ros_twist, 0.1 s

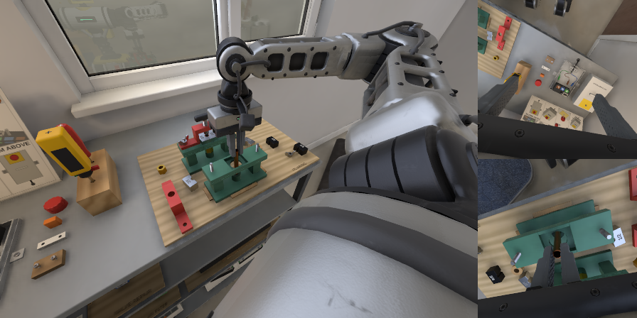R 328 -306 136, 0 0 -100, 33 94 -1, 11. L 405 161 505, 0 0 -100, 0 100 0, 110. Base. Head -48 44. Camera 95 -61 427, 49 -53 -69, -74 -67 0

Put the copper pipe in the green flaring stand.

right_twist: {linear: {x: -0.004, y: 0.002, z: -0.024}, angular: {x: 0.00, y: 0.00, z: 0.00}}
right_gripper: {position: 0.000}
left_twist: {linear: {x: 0.000, y: 0.000, z: 0.000}, angular: {x: 0.00, y: 0.00, z: 0.00}}
left_gripper: {position: 0.110}
cmd_vel: {linear: {x: 0.000, y: 0.000}, angular: {z: 0.00}}
head: {pan: 0.00, tilt: 0.00}
